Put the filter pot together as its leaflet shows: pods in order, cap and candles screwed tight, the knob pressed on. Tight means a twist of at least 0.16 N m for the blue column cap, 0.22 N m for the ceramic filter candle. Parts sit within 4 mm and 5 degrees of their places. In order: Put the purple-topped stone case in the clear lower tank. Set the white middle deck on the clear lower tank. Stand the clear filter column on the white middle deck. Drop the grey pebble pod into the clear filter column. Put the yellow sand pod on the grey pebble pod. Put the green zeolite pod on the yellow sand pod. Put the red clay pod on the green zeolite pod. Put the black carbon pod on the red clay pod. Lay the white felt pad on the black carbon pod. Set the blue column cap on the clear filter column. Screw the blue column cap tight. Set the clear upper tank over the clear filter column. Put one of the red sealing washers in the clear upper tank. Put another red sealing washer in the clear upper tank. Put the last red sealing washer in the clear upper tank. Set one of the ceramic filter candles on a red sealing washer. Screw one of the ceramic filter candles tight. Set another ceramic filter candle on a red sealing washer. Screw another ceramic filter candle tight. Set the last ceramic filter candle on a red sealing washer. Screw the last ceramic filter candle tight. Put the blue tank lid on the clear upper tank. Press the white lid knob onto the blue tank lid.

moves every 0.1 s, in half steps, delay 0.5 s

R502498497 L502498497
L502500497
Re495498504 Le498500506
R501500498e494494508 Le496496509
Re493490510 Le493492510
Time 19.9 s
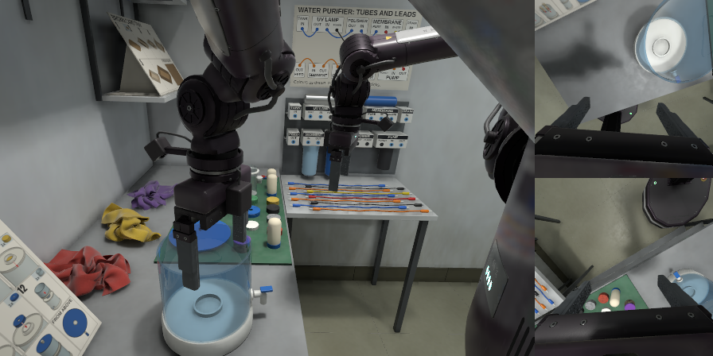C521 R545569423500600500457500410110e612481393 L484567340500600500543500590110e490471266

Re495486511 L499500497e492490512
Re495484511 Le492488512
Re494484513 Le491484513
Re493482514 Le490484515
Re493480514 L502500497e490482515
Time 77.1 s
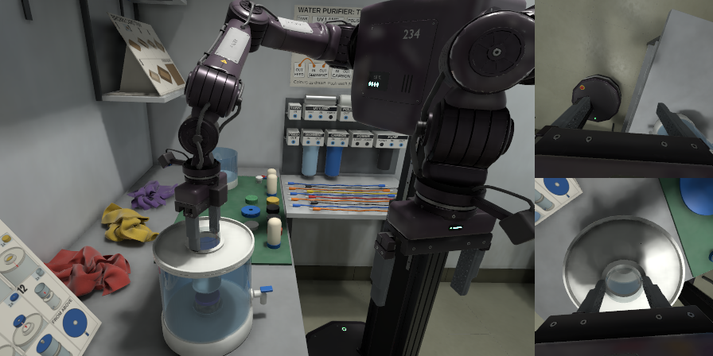C521 R470586382500600500538500592062e486482447 L551570329500600501402500481110e618474311

hold
R501478506
R503462507
R508462520
R515472539
R519482564e483476554
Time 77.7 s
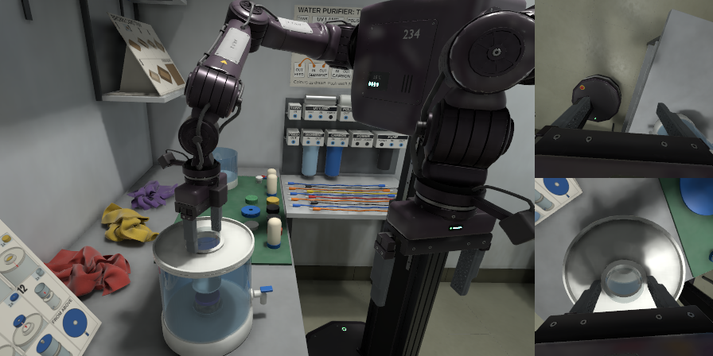C521 R470586381500600500538500592076e486482447 L551570329500600501402500481110e618474311

R528490584500504500500e480478569
R533500597500506500500e480488579
R535506601501506498500
R535512601501506498500
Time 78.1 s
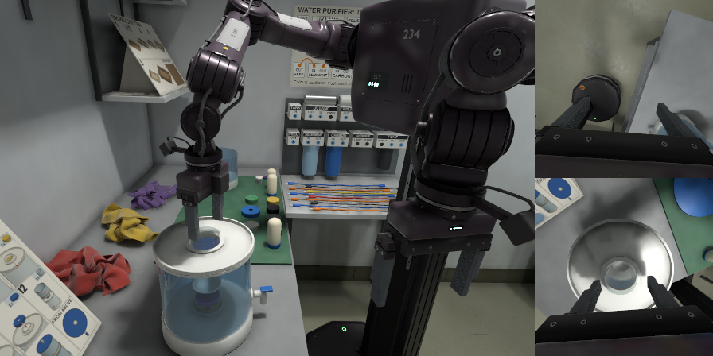C521 R472579385500600500538500592076e484477453 L551570329500600501402500481110e618474311

R535516599500506500500
R536520600500508500500
R535522599501508498500
R535524599501508498500e505532588
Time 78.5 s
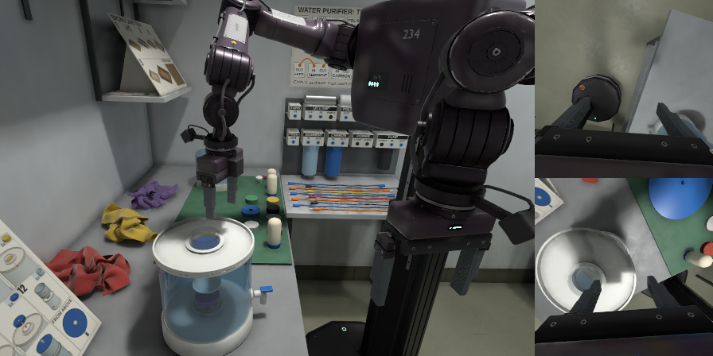C521 R478578405500600500541500591076e480473471 L551570329500600501402500481110e618475311

R535526599500508500500e512550596
R533530597500506500500e521546597
R533532597500506500500e533548600
R534534596500508500500e541544596
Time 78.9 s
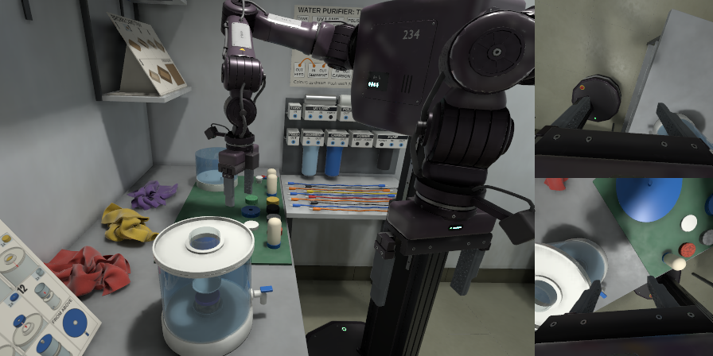C521 R486583427500600500547500589076e480475491 L551570329500600501402500481110e618475311

R534536596501508498489e554540595
R534538593500508500500e565532590
R532540592500506500500e574526587
R531542589500506500500
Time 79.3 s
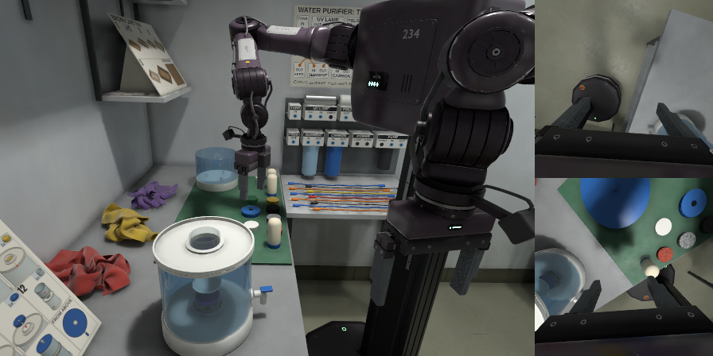C521 R493589448500600499551501586076e485486514 L551570329500600501402500481110e618474311

R531546589500506500500
R530554583502504501500
R528562577
R522568561500502500500
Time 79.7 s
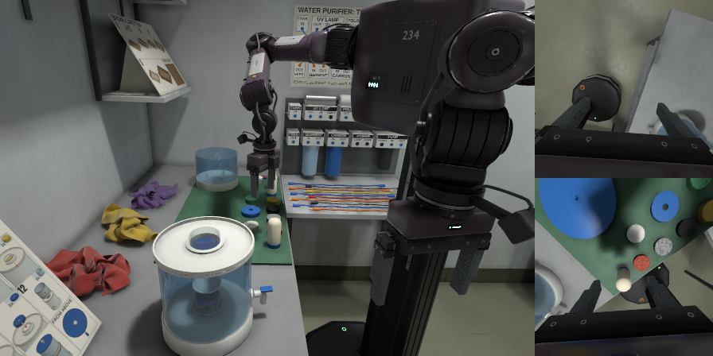C521 R501598469500600499556500583073e500493535 L551570329500600501402500481110e618474311

R514570543
R509560523
R504542508
R503520502
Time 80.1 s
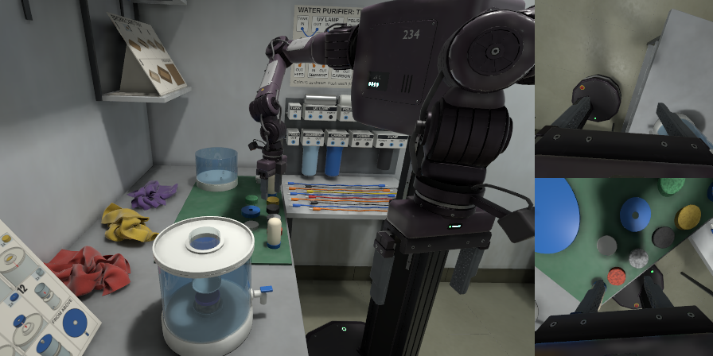C521 R507610487500600500559499581065e514494546 L551570329500600501402500481110e618474311

hold
hold
hold
hold
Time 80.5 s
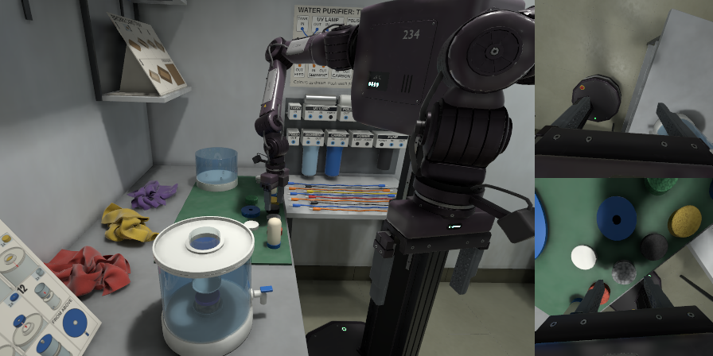C521 R509623493501600500559499581065e510496543 L551570329500600501402500481110e617474311

hold
R501500498
R502500497
hold
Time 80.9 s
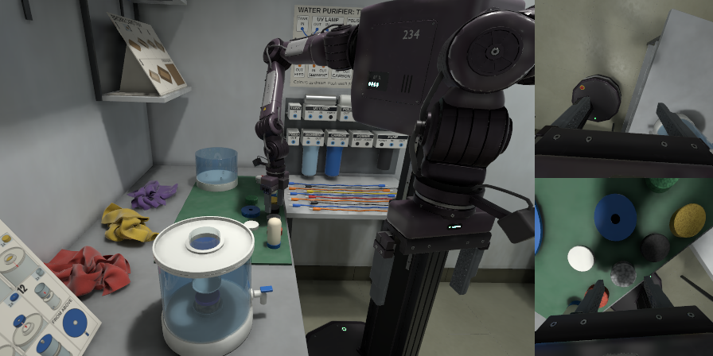C521 R509624493501600500559500581065e510496543 L551570329500600501402500481110e618474311

hold
hold
R502520501
R503542499
R503546499e474528475
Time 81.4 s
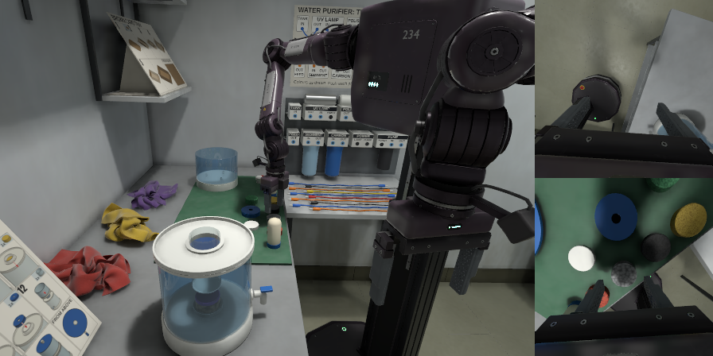C521 R509624493501600500559500581065e509496543 L551570329500600501402500481110e618474311

R502536501e487526484
R503520502
hold
hold
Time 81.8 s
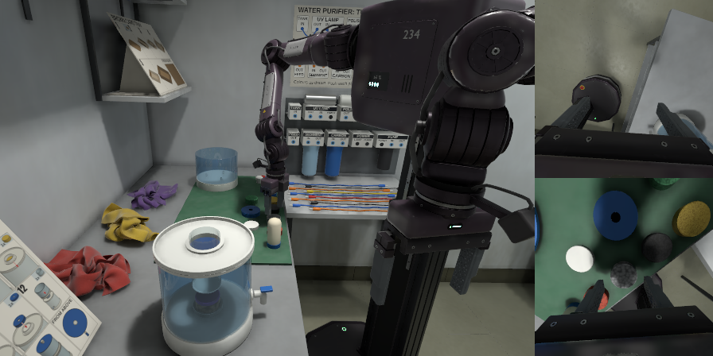C521 R509629493501600500559500581065e506498539 L551570329500600501402500481110e618474311

R503498499500500500460
R501500498500500500460
R500500500499500502460
hold
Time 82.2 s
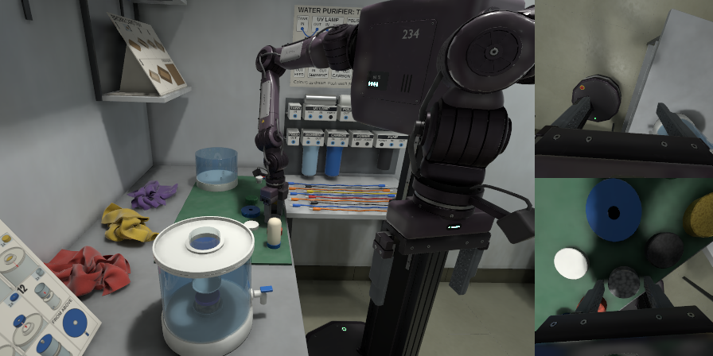C521 R510634493501600500559500581065e504502537 L551570329500600501402500481110e618474311

R503498502500500500460
R503498499500500500490
R501496498500500500490
R501476498500500500490
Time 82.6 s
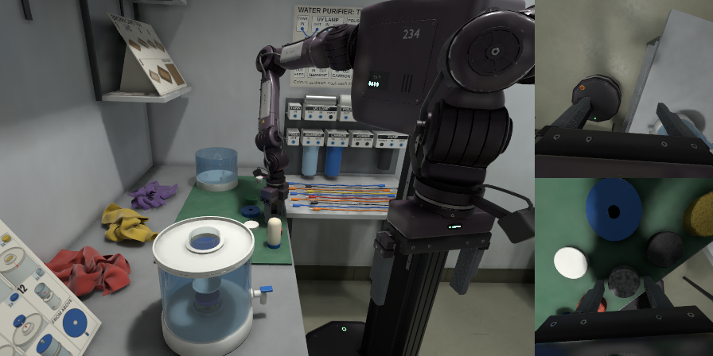C521 R509634493500600500559500581058e504502537 L551570329500600501402500481110e618474311

R502456501
R501454503
R502462501
R503476499
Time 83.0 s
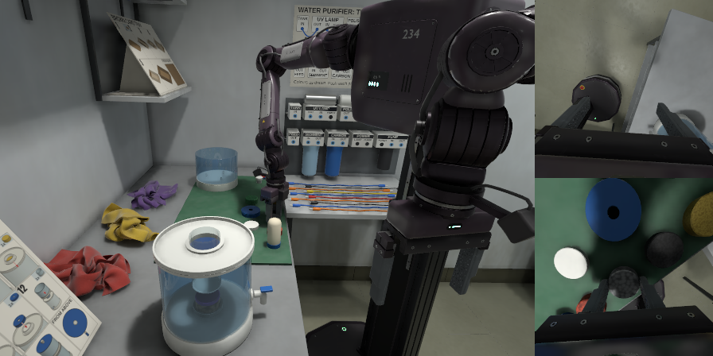C521 R510634493500600500559500581050e504502537 L551570329500600501402500481110e618474311

hold
hold
hold
R501476498
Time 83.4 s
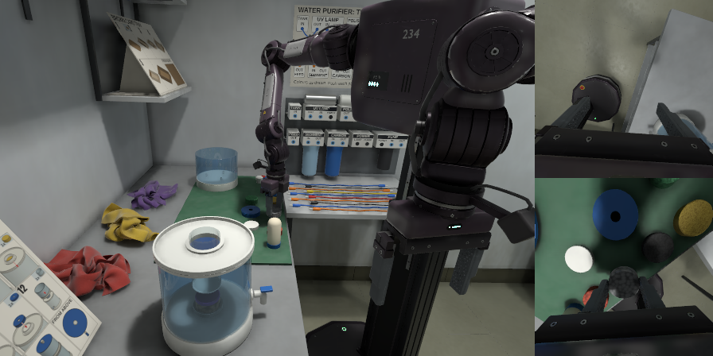C521 R509625493500600500559500581050e510497543 L551570329500600501402500481110e618474311

R498450492
R492432476
R488424458
R479426438
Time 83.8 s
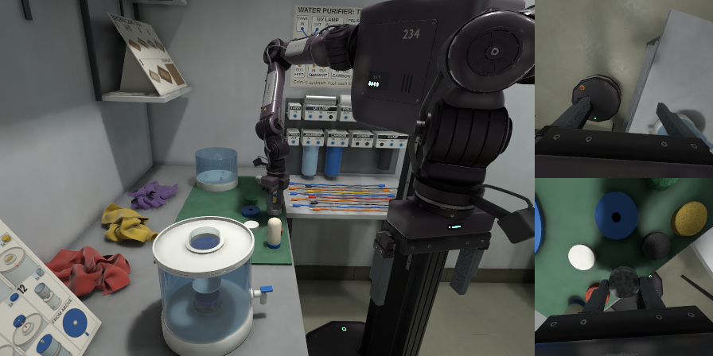C521 R509624493500600500559500581050e510496543 L551570329500600501402500481110e617474311

R474436424
R471444415501498498500
R470450412
R471454410502498501500
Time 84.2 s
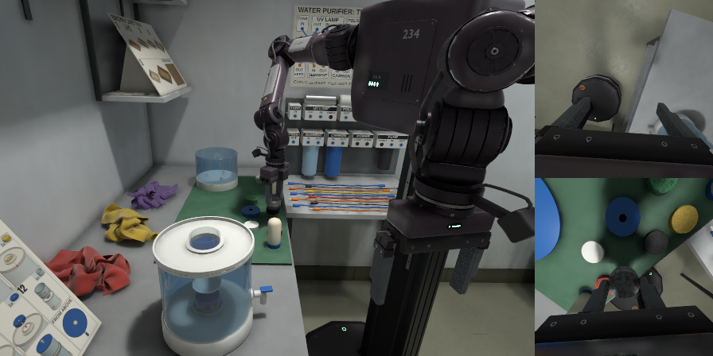C521 R508610487500600499559500581050e515493546 L551570329500600501402500481110e618474311

R473456409
R471460408500498500500
R471462408e441492409
R470464405499498502500e445472402
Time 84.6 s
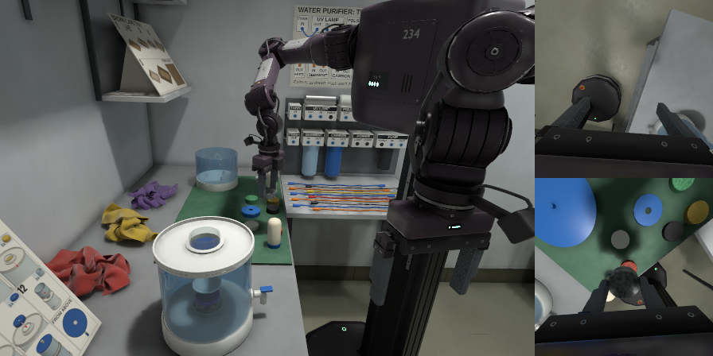C521 R501597469501600500559500581050e502496536 L551570329500600501402500481110e617474311

R469464407499496502500e452450400
R469466407e465446399
R469468407500498500500e475452401
R469470407e484454402
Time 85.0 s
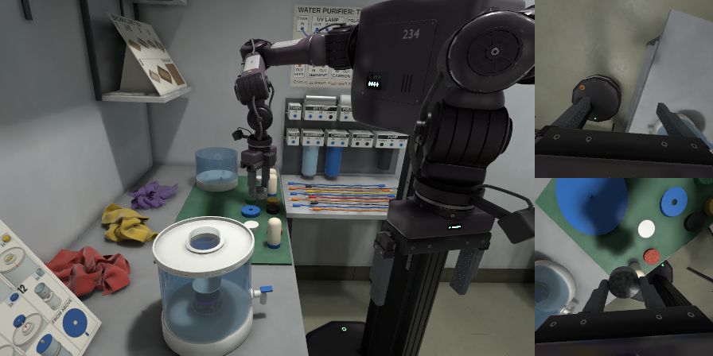C521 R494589449501600500558499582050e487496518 L551570329500600501402500481110e618474311

R468472405497498501500e494458402
R466476404497498501500
R468478405500498500500
R469482404500498500500
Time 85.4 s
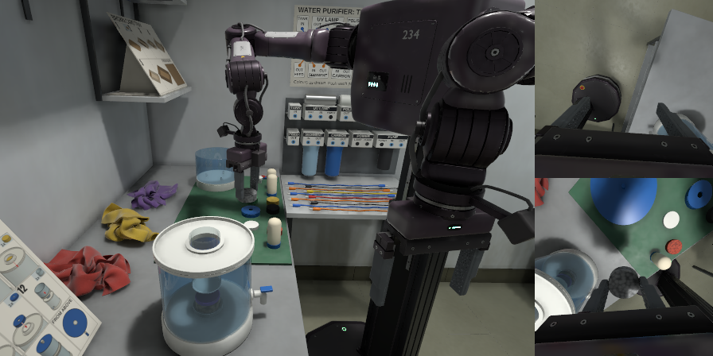C521 R487582427500600500556499583050e479486496 L551570329500600501402500481110e618475311

R468486405499498502500
R469494411
R474500422
R483510447
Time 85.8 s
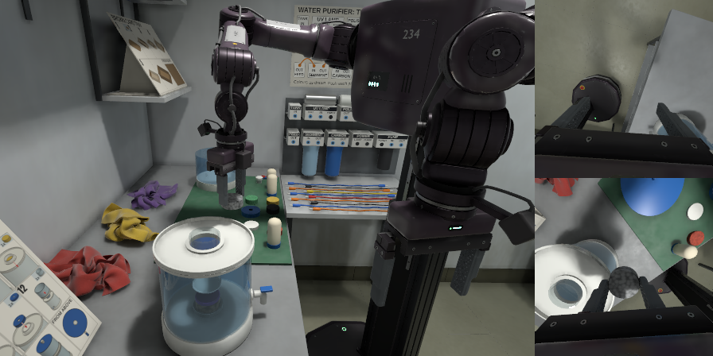C521 R479576406501600500555499584050e479480475 L551570329500600501402500481110e618474311

R489516470
R494510491
R499502502
hold
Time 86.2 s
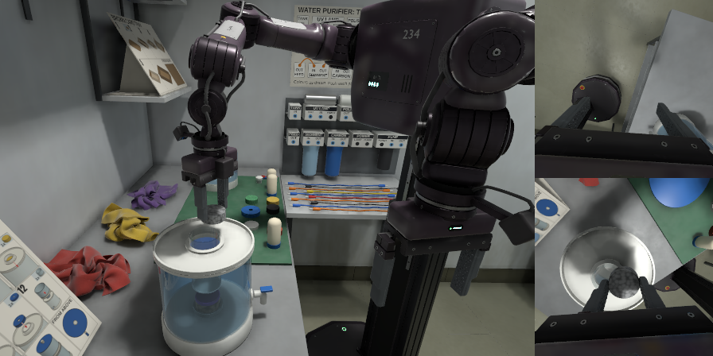C521 R472575385501600500554499584050e483481455 L551570329500600501402500481110e618474311

hold
hold
hold
R501498506
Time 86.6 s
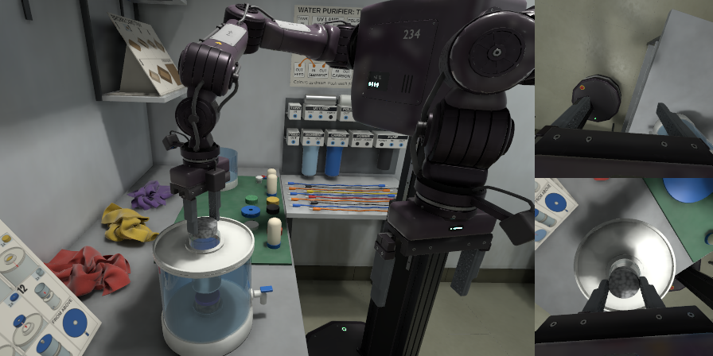C521 R470577381500600500554500584050e485483450 L551570329500600501402500481110e618474311

R502498508
hold
hold
hold
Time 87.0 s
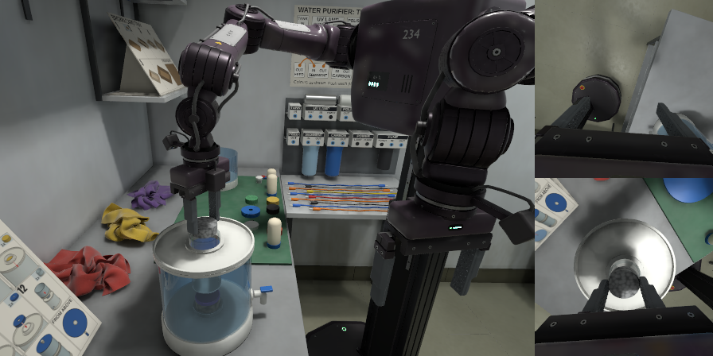C521 R470578381500600500554500584050e485483450 L551570329500600501402500481110e618474311

hold
R501502503
R501508503
R501512503
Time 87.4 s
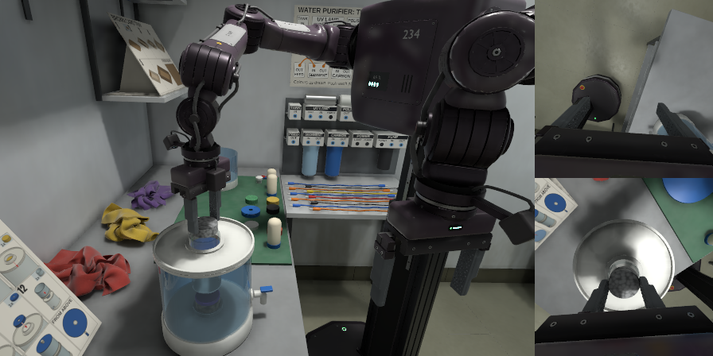C521 R470578382500600500554500584050e484483451 L551570329500600501402500481110e618474311

R502512504
R502512504
R502512504
R502508504
hold
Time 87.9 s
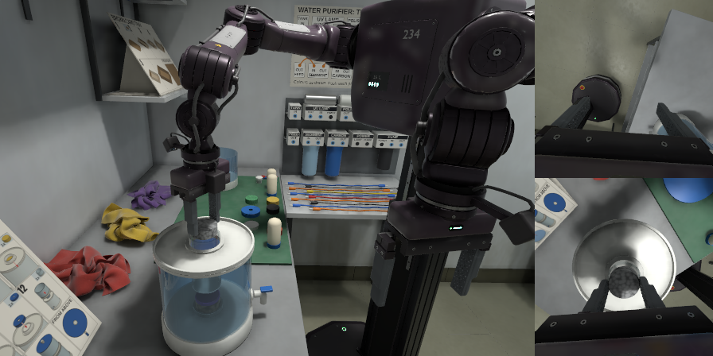C521 R470579381500600500554500584050e485484450 L551570329500600501402500481110e618474311

hold
hold
R501498503500500500515
R501498503500500500511
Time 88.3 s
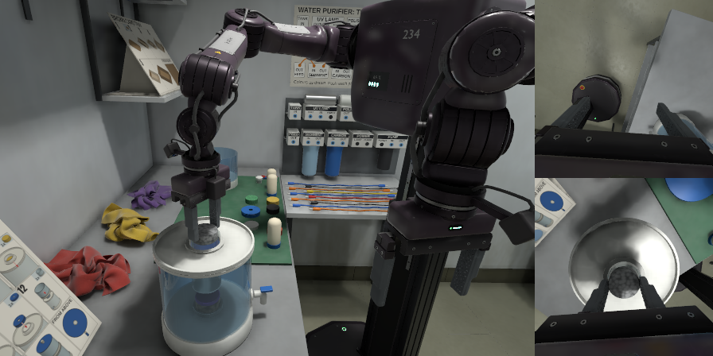C521 R470582381500600500554500584050e485486450 L551570329500600501402500481110e618474311

hold
hold
hold
hold
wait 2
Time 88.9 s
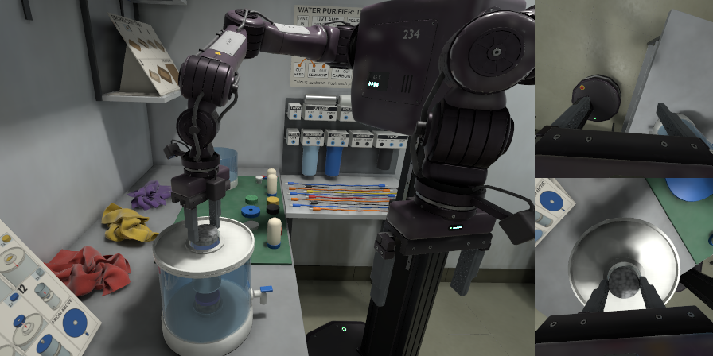C521 R470582381500600500554500584050e485486450 L551570329500600501402500481110e618474311

hold
hold
hold
R505486518e497488508
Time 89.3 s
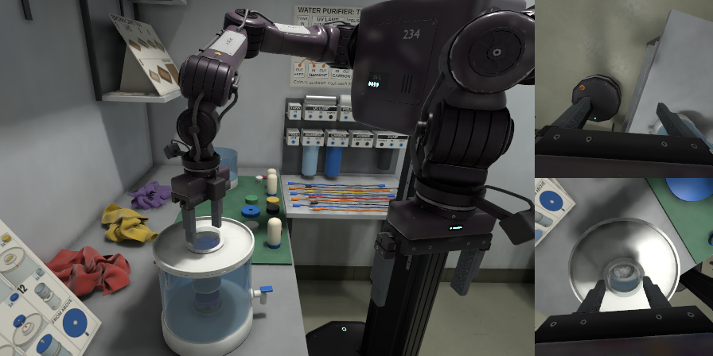C521 R470582381500600500554500584061e485486450 L551570329500600501402500481110e618474311

R510476536e489476531
R514478561
R521488582500502500504
R524496596500504500500
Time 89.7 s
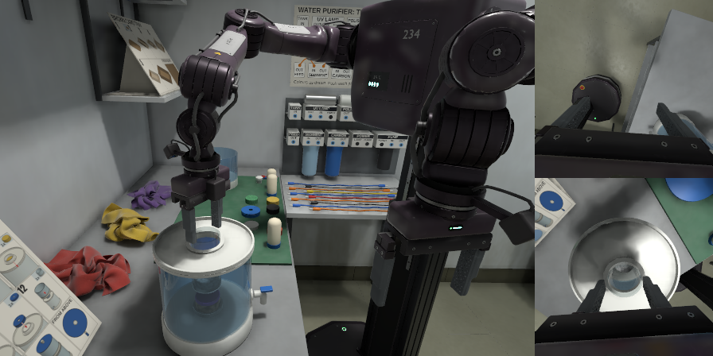C521 R470582381500600500554500584061e485486450 L551570329500600501402500481110e618474311

R527504603501506498500
R527506603501506498500
R528508601500506500500
R530512602500508500500
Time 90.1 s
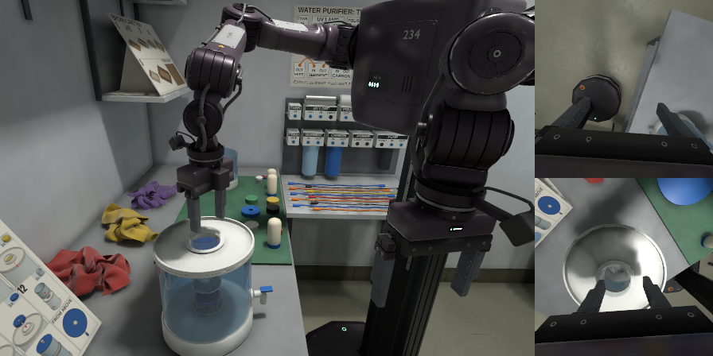C521 R473578391500600500554500584061e481481462 L551570329500600501402500481110e618475311

R528516604501508498500e508504588
R527516603501508498500
R525516602500508500500
R525520602500508500500
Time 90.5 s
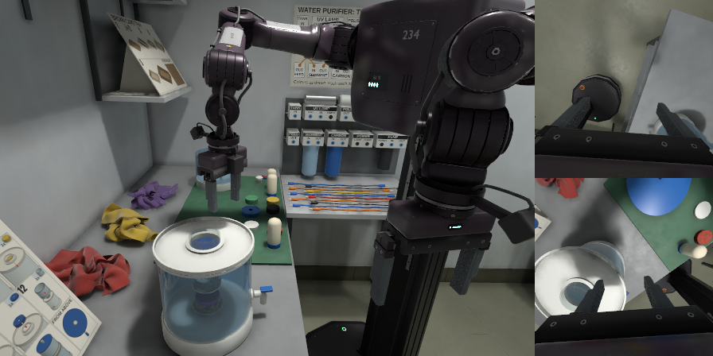C521 R478579413500600500558500582065e478482484 L551570329500600501402500481110e618475311

R526520600501510498500
R528522601501510498500
R528522601500508500500
R527524598500508500500
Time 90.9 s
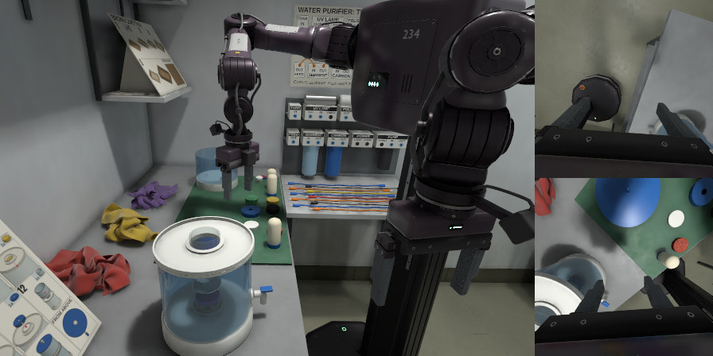C521 R484583435500600500563500578065e482483505 L551570329500600501402500481110e618474311

R527524598500508500500
R527526598500508500500
R527526598500510500500
R526528597502510501500
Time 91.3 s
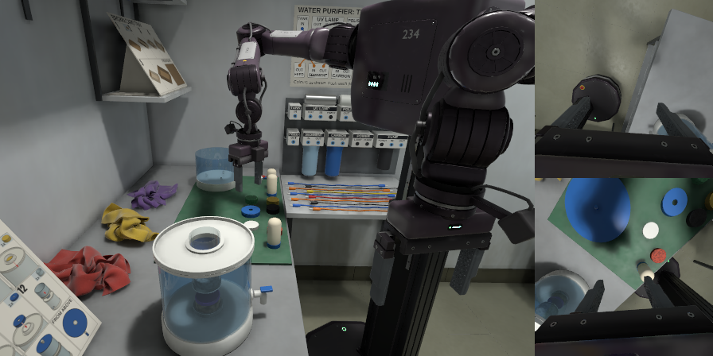C521 R490587457500600500568500573065e493488527 L551570329500600501402500481110e618474311

R526528597502508501500e601498547
R526530597500506500500
R526532597500506500500
R525536595500508500500
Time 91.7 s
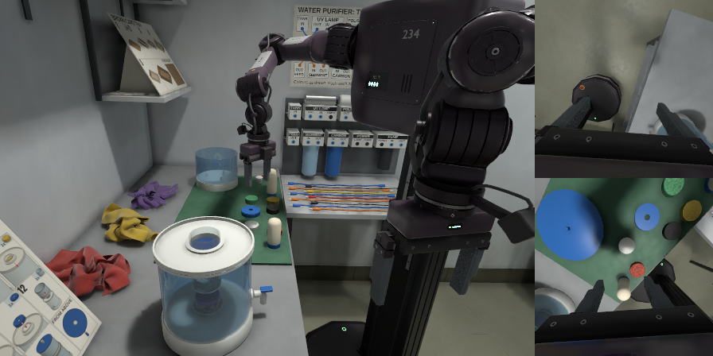C521 R496593479500600499573500569065e515493546 L551570329500600501402500481110e618474311

R526538593502506501500e567488512
R524544589502504501500e550494508
R523550583500504500500
R519560571e490494500
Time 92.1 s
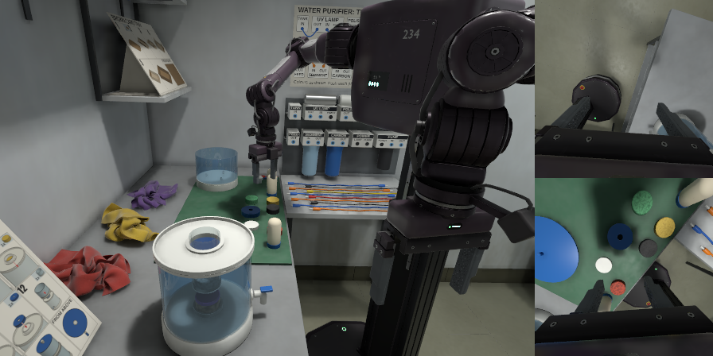C521 R501600500500600499577500564065e538491555 L551570329500600501402500481110e618474311

R516564552e450488495
R507554529e434490491
R504540512e437498489
R503520502
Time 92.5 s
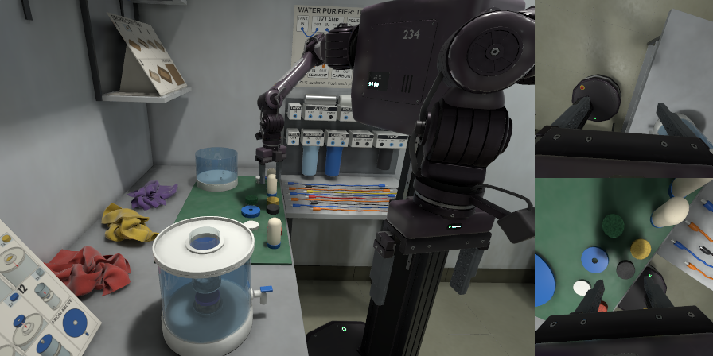C521 R507609521500600500579500561065e549489556 L551570329500600501402500481110e617474311

R504504501
hold
hold
hold
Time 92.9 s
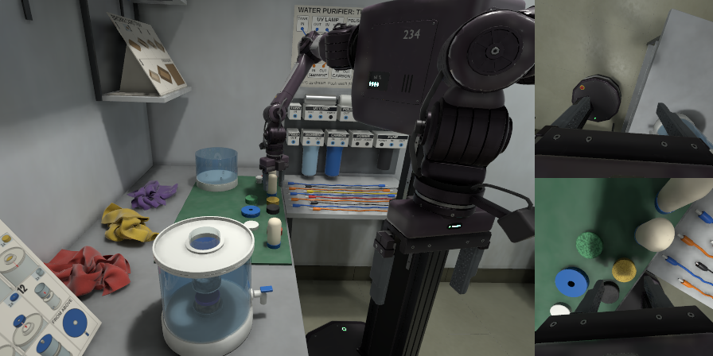C521 R509622531501600500580500561065e537488555 L551570329500600501402500481110e617474311

hold
R499500497
R501500496
hold
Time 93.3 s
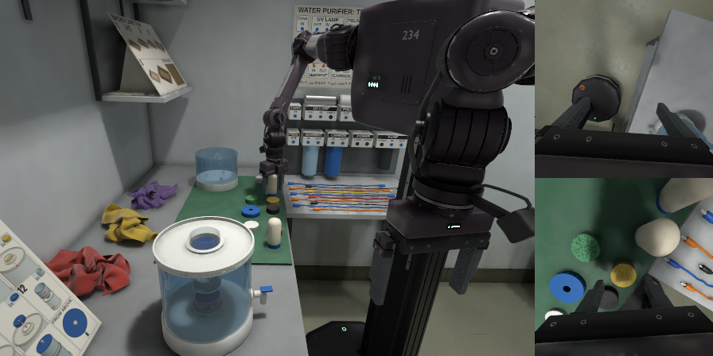C521 R509624531500600500580500560065e536488555 L551570329500600501402500481110e618475311

R504498498
hold
hold
R502520501e465506491
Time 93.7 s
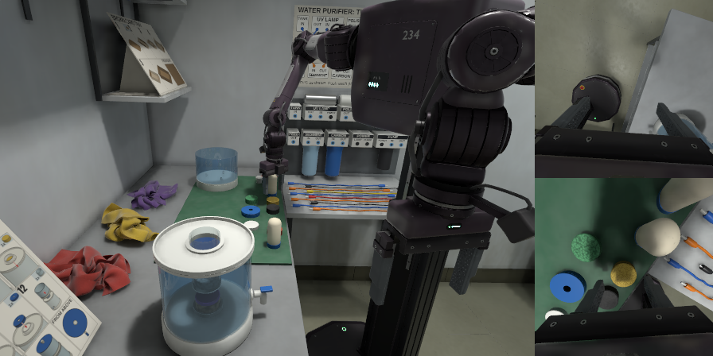C521 R509624530500600500580500560065e536488555 L551570329500600501402500481110e617474311

R502542501e433514481
R502546501e429518476
R502536501e444518476
R504520501e467510485
